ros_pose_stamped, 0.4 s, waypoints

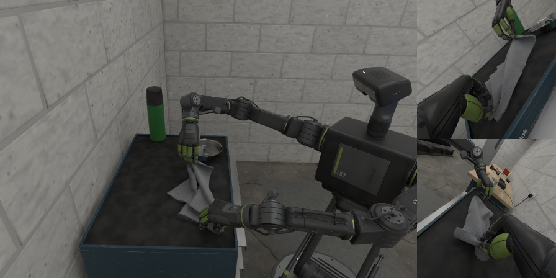R 465 -464 90, 6 8 -100, 70 71 10, 0, tips 16 36 125, 22 50 126, 2 47 126, -12 47 122, -27 49 109. L 595 -232 25, 11 -40 -91, -28 87 -41, 13, tips 15 -33 124, 21 -61 125, 4 -61 125, -13 -62 122, -27 -63 109. Camera 1040 188 673, -61 -62 -49, -72 70 2
right_pose: {position: {x: 0.4647, y: -0.4636, z: 0.0896}, orientation: {x: 0.379, y: 0.924, z: 0.048, w: 0.011}}
right_gripper: {position: 0.0000}
right_thumb: {thumb_x: 0.0156, thumb_y: 0.0362, thumb_z: 0.1245}
right_index: {index_x: 0.0216, index_y: 0.0505, index_z: 0.1257}
right_middle: {middle_x: 0.0021, middle_y: 0.0472, middle_z: 0.1258}
right_ring: {ring_x: -0.0123, ring_y: 0.0472, ring_z: 0.1218}
right_little: {little_x: -0.0275, little_y: 0.0493, little_z: 0.1093}
left_pose: {position: {x: 0.5954, y: -0.2319, z: 0.0251}, orientation: {x: -0.151, y: 0.966, z: -0.209, w: 0.026}}
left_gripper: {position: 0.0132}
left_thumb: {thumb_x: 0.0148, thumb_y: -0.0326, thumb_z: 0.1243}
left_index: {index_x: 0.0208, index_y: -0.0607, index_z: 0.1253}
left_middle: {middle_x: 0.0041, middle_y: -0.0609, middle_z: 0.1253}
left_ring: {ring_x: -0.0129, ring_y: -0.0618, ring_z: 0.1217}
left_little: {little_x: -0.0273, little_y: -0.0630, little_z: 0.1088}

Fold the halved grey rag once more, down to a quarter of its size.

right_pose: {position: {x: 0.4508, y: -0.4669, z: 0.0592}, orientation: {x: 0.378, y: 0.923, z: 0.067, w: 0.021}}
right_thumb: {thumb_x: 0.0199, thumb_y: 0.0717, thumb_z: 0.1073}
right_index: {index_x: 0.0184, index_y: 0.0278, index_z: 0.1145}
right_middle: {middle_x: 0.0054, middle_y: 0.0378, middle_z: 0.1199}
right_ring: {ring_x: -0.0123, ring_y: 0.0473, ring_z: 0.1219}
right_little: {little_x: -0.0275, little_y: 0.0496, little_z: 0.1093}
left_pose: {position: {x: 0.5958, y: -0.2319, z: 0.0240}, orientation: {x: -0.151, y: 0.966, z: -0.209, w: 0.026}}
left_gripper: {position: 0.0165}
left_thumb: {thumb_x: 0.0151, thumb_y: -0.0300, thumb_z: 0.1248}
left_index: {index_x: 0.0208, index_y: -0.0613, index_z: 0.1252}
left_middle: {middle_x: 0.0041, middle_y: -0.0611, middle_z: 0.1254}
left_ring: {ring_x: -0.0129, ring_y: -0.0618, ring_z: 0.1216}
left_little: {little_x: -0.0272, little_y: -0.0631, little_z: 0.1088}
